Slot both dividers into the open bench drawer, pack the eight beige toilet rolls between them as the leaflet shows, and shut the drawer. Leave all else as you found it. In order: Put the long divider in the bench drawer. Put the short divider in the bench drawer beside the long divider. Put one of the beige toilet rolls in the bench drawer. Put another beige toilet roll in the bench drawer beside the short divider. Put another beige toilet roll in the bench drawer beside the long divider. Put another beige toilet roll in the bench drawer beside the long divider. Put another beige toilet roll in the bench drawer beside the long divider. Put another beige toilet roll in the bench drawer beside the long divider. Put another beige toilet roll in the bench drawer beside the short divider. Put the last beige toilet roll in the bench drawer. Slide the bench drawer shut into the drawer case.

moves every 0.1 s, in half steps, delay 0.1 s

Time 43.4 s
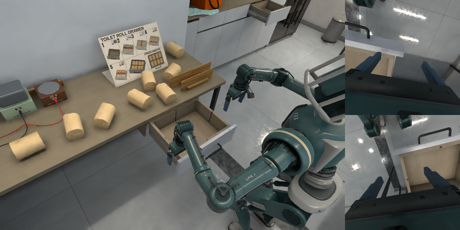C547 R599704470501600501421501439110e661676502 L531730402499600502422500438110e558684333

hold
R500494500 L500494500
R500480500e500482500 L500480500e500482500
R500464500e500464500 L500464500e500464500
R500454500e500454500 L500454500e500456500
R500452500e500454500 L500452500e500458500
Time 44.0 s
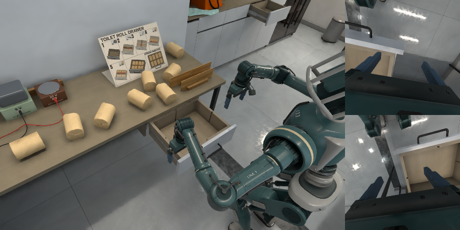C547 R599697470501600501421501439110e661670502 L531723402499600501422500438110e558677333

R500454500e500456500 L500454500e500458500
R500464500e500462500 L500464500e500460500
R500480500e501474502 L500480500e500468500
hold
hold
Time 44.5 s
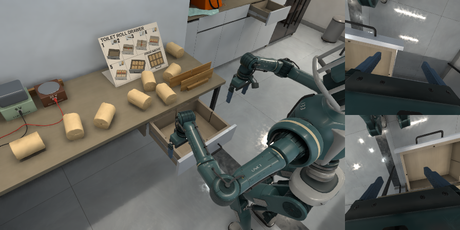C547 R599689470501600501421501439110e661661502 L531715402499600502422500438110e558669333

hold
hold
hold
B501499502
B503496509
B505491518
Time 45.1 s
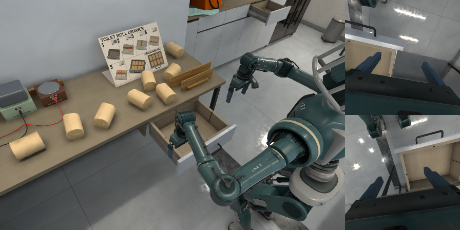C547 R598689470501600501421501438110e660661502 L531715401499600501423500437110e559669332

B508487527
B512483535
B515480543
B517477550
B519474557
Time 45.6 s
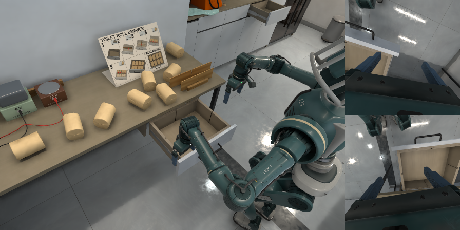C547 R592689470501600501429501429110e652661508 L535715393499600501431500428110e569669329

B521471562
B522469567
B524467571
B526466575
B527465577
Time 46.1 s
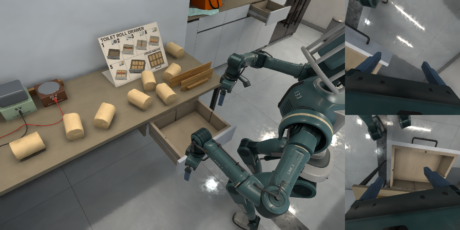C547 R581689466500600501452501412110e625661521 L547715377498600501454500411110e600668324

B526465578
B526465578
B526465576
B526466574
B525467572
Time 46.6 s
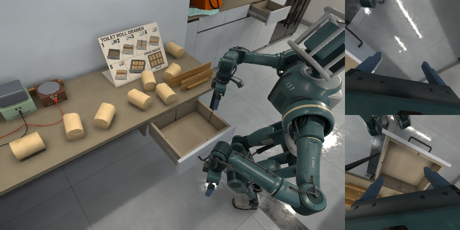C547 R571689460500600501477501403110e602661524 L562715365498600501479500402110e624668327

B523469568
B521471563
B519474557
B517477551
B514480544
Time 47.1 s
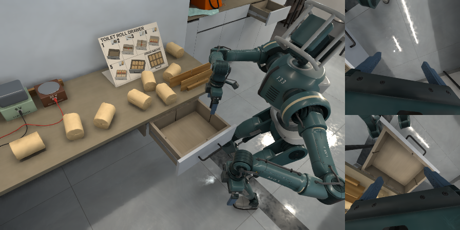C547 R563689451500600501503501400110e573661521 L579715357498600500506500400110e652668339

B511484535
B509487527
B506491518
B503495510
hold
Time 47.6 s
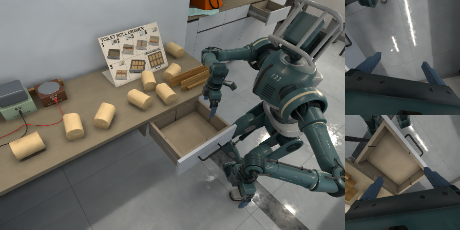C547 R560689448500600501512501401110e565661518 L585715355498600500515500401110e659669344

hold
hold
hold
R499500510500508500500
R498500523500516500493e495492528
R497502538500524500500e491478547
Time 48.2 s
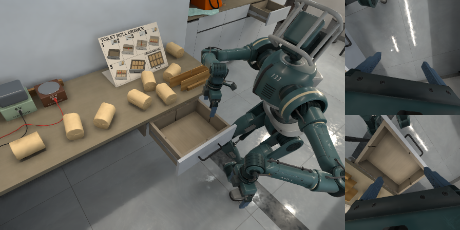C547 R560689449500600501510501401110e564661519 L585715355498600500515500401110e659669344

R496502551500532500488e491468562
R496502555500536500500e495462568 Le500504500
R497502557500538500483e500458568
R497502557502538499500e503460565
R496498555500538500495e506468563 Le500496500
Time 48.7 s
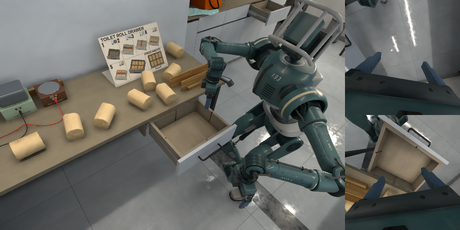C547 R560690462500600501480501402093e563653535 L585715355498600500515500401110e659669344

R496502555500536500500
R496504555501536497495
R496498555500536500500
R499500556500536500495
R496502555500538500500
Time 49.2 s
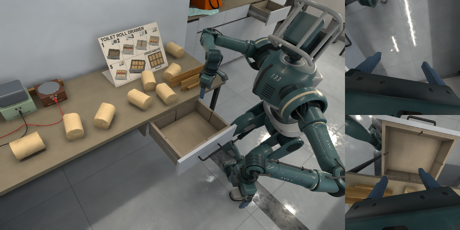C547 R559690480500600501444500417079e566650554 L585715355498600500515500401110e659669344

R496504555502538499496
R496502555502536499500
R496500555500536500495
R496502555500536500500
R497502557500536500495
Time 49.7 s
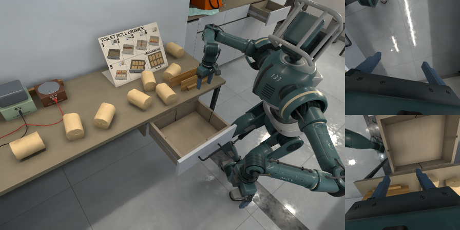C547 R558690495500600500419500442069e571651569 L585715355498600500515500401110e659669344

R498502554500536500500
R497504553502536499497
R494508552502538499500e529500543
R491512552500538500497 Le500500500
R490510550500536500500
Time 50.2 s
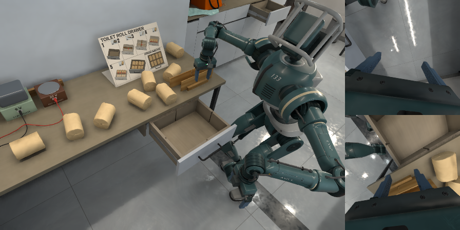C547 R558692509501600500405501470061e577651579 L585715355498600500515500401110e659669344

R491512552500536500497
R491514552500536500500
R490512550500536500497
R490512550500538500500
R490512550502538499496
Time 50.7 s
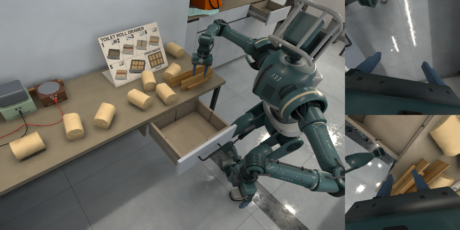C547 R556695523501600500400501505052e586653590 L585715355498600500515500401110e659669344

R490512550502536499500
R490514550500536500497
R490514550501536502500
R490512550501536502497
R490512550500536500500
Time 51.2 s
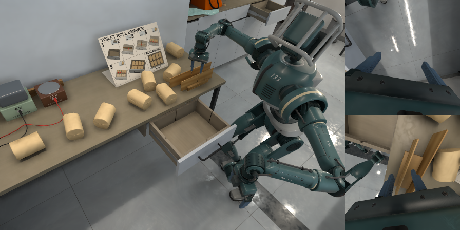C547 R553698537501600500408501540045e595656597 L585715355498600500515500401110e659669344

R490512550500536500497
R490512550500536500500
R492512549500536500497
R492514549500536500500
R493520543500532500500
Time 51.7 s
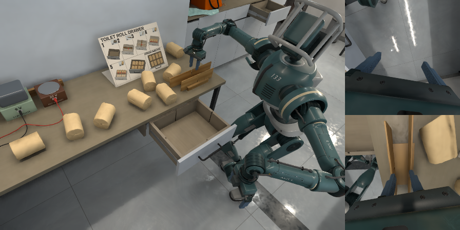C547 R551702550501600499427501569036e603657603 L585715355498600500515500401110e659669344

R496534527500520500500
R498546511
R498552501
R502552499
R502542499
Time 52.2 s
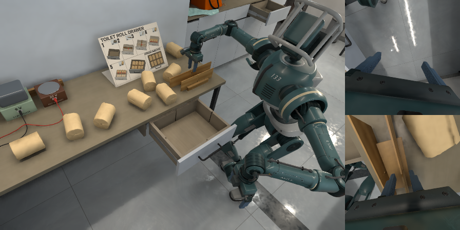C547 R550712557501600499439501579036e607660605 L585715355498600500515500401110e659669344

R500528500
R500514500
hold
R500500500
R500500500
R500500500502502499486
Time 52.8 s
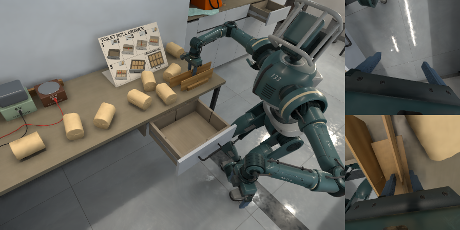C547 R550719556501600499439501579036e607661605 L585715355498600500515500401110e659669344

R502500499
hold
hold
R500500500500500500478
hold
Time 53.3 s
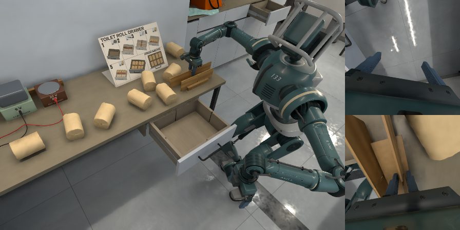C547 R550719556501600500440501580022e606661604 L585715355498600500515500401110e659669344

hold
hold
hold
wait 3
R499494498
R499484498
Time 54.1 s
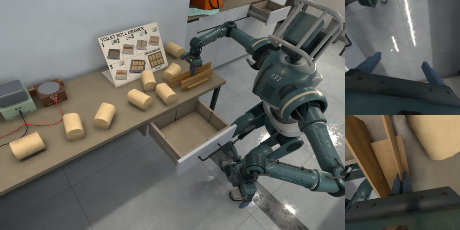C547 R550719556501600500440501580004e607661604 L585715355498600500515500401110e659669344

R501472497
R502462499e500484500
R500448500 Le500500500
R500438500
R500432500
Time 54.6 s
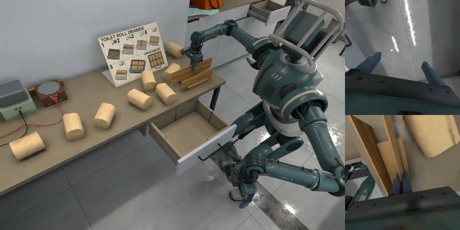C547 R550708556501600500440501580004e606659604 L585715355498600500515500401110e659668344

R499428496e491478494
R499444477
R495462453
R492484428
R490498410
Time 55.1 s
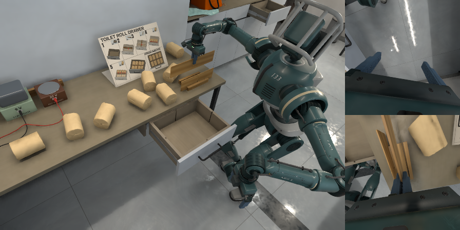C547 R550694549501600500440501580004e601655602 L585715355498600500515500401110e659668344

R493504404
R493504404e438488448
R491506405 Le500502500
R490506403e443492437
R489504404
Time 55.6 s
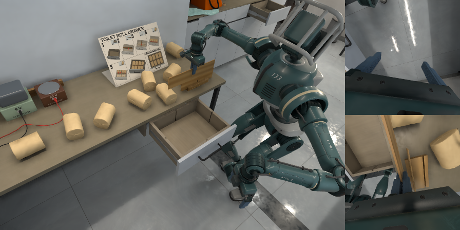C547 R547695522501600500440501580004e584653588 L585715355498600500515500401110e659668344

R489502404
R490504403
R490506406
R491508407
R494514408
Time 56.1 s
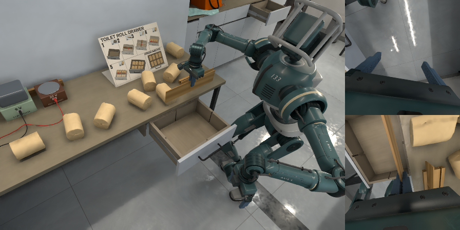C547 R544696493501600500440501580004e568652562 L585715355498600500515500401110e659669344

R500526418
R505540429
R510550436
R512552439
R513554441
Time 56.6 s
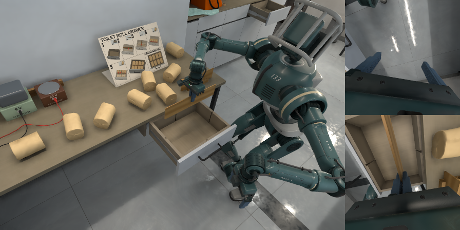C547 R545706475501600500440501580004e564655548 L585715355498600500515500401110e659669344

R509552446
R506548462
R504544481
R501542494
R500542500
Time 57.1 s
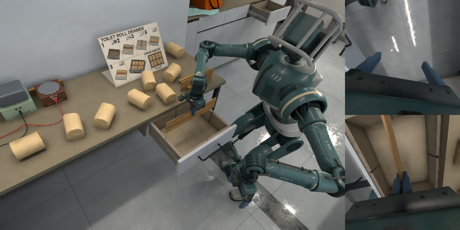C547 R547720465501600500440501580004e563662537 L585715355498600500515500401110e659669344

R500532500
R500522500
hold
hold
hold
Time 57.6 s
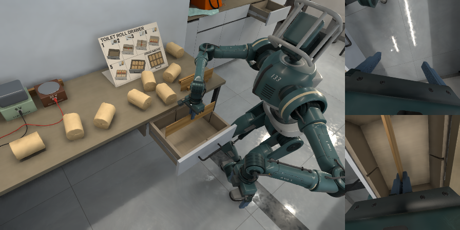C547 R547726464501600500440501580004e563666537 L585715355498600500515500401110e659669344

R501502502
R501506502
R502510503
R504512502
R503514501
R502516499
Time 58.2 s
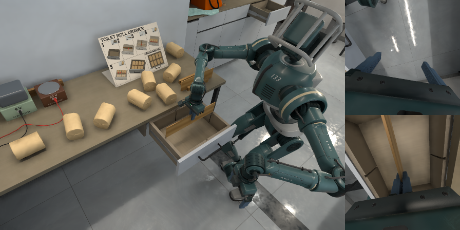C547 R548729465501600500440501580004e563668537 L585715355498600500515500401110e659669344

R500516500
R500518500
R500524500
R498530501
R498534501
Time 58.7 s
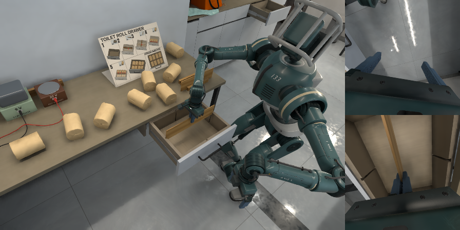C547 R548735465501600500439501580004e563671537 L585715355498600500515500401110e659669344

R500536500
R500536500
R500536500
R501536502
R498536501
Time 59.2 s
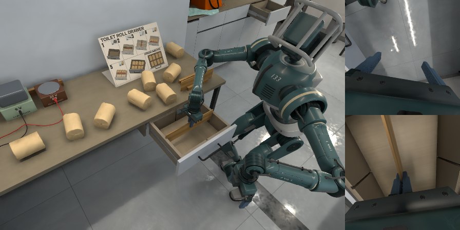C547 R548746465501600500439501580004e564676536 L585715355498600500515500401110e659669344

R498532501
R501530502
R501524502
R500518500
R498512501
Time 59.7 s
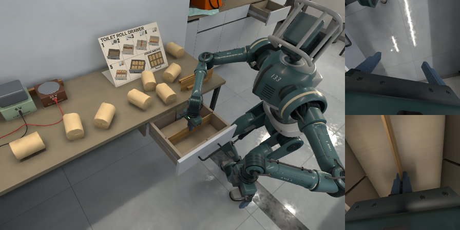C547 R548753465501600500439501580004e565679535 L585715355498600500515500401110e659669344

R500506500
R500502500
hold
R500500500
hold
R500500500500500500515
R500500500500500500514
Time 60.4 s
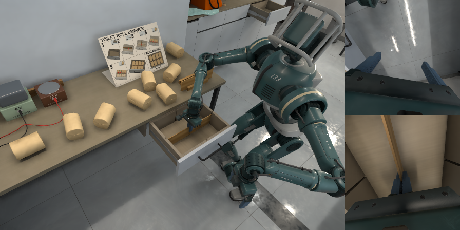C547 R548754465501600500440501580004e565680535 L585715355498600500515500401110e659669344

R502500499
hold
R502500499500500500514
hold
hold
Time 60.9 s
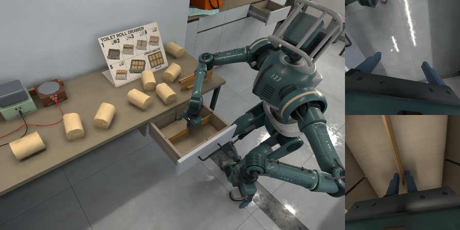C547 R548754465501600500440501580024e565680535 L585715355498600500515500401110e659669344

hold
R500498500
R500486500
R498468501
R498448501
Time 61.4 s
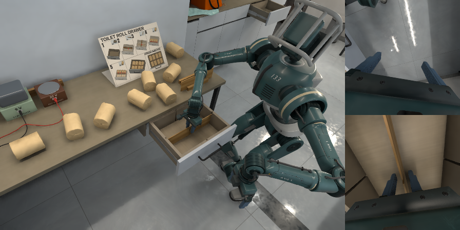C547 R548752465501600500440501580032e565680535 L585715355498600500515500401110e659669344

R500432500500500500504
R501424502e493454507
R502424506
R505430525
R509436545
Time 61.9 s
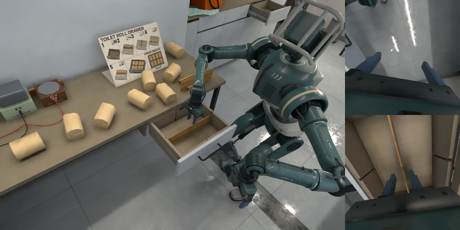C547 R548731468501600500440501580036e563668540 L585715355498600500515500401110e659668344

R510434561
R512436572
R514438575
R513438573
R513438573500500500500
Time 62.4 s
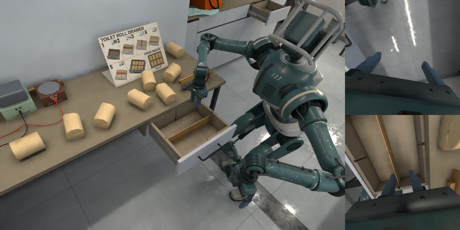C547 R551715484500600499440501580036e565660555 L585715355498600500515500401110e659668344

R515444576
R518460584
R520480590
R522494594
R523498595
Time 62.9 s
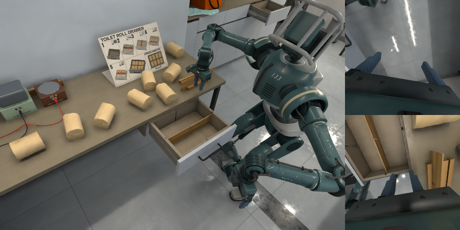C547 R556704507500600499440501580036e575655577 L585715355498600500515500401110e659668344

R525496594
R526496593
R525498594
R524500593
R521506585
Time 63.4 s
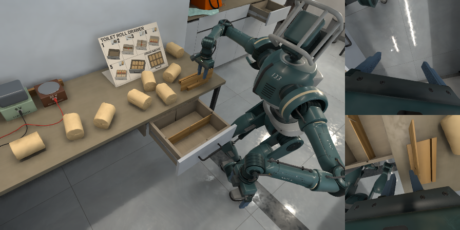C547 R564703536500600499440501580036e600657601 L585715355498600500515500401110e660668344

R516514574
R509532552
R503548529
R500550514
R501546504
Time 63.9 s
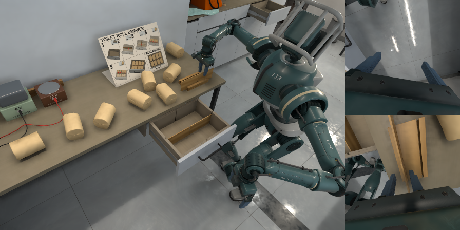C547 R566711548501600499439501580036e611659607 L585715355498600500515500401110e660668344

R500536500
R500524500
R498512501
R500504500
hold
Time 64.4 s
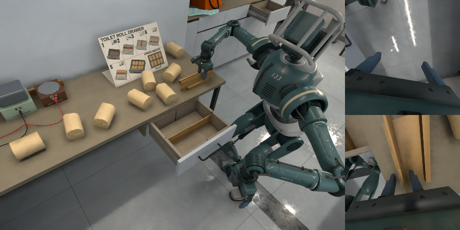C547 R566719549501600499440501580036e612660607 L585715355498600500515500401110e659668344

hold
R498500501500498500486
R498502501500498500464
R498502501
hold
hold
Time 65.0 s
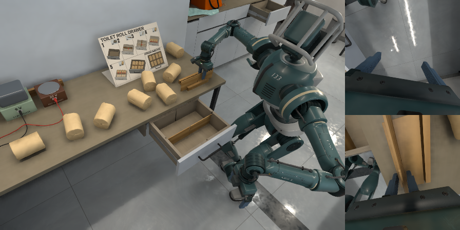C547 R566719549501600499439501579018e612660607 L585715355498600500515500401110e659668344

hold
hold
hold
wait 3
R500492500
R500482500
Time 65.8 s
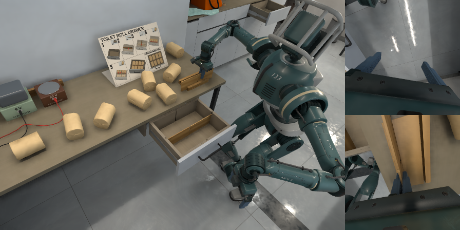C547 R566719549501600500439501579004e612660607 L585715355498600500515500401110e659668344

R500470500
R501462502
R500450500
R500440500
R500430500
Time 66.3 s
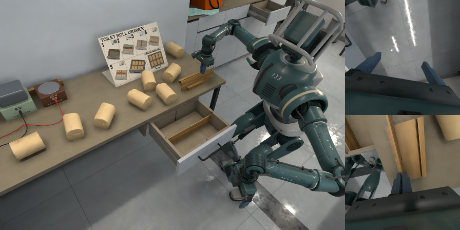C547 R566708549500600499439501579004e612659607 L585715355498600500515500401110e659668344

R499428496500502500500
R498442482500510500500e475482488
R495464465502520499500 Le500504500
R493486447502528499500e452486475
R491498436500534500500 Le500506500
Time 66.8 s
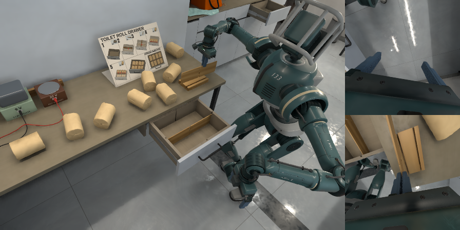C547 R565694543501600500448501585003e606656604 L585715355498600500515500401110e659668344

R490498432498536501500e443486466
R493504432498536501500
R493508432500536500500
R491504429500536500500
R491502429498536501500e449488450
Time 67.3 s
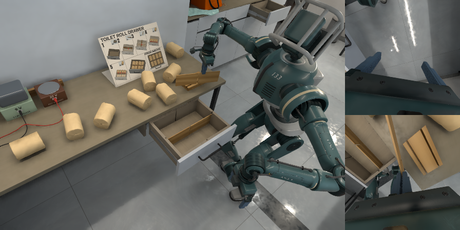C547 R563694522501600500483500598003e587652591 L585715355498600500515500401110e660668344

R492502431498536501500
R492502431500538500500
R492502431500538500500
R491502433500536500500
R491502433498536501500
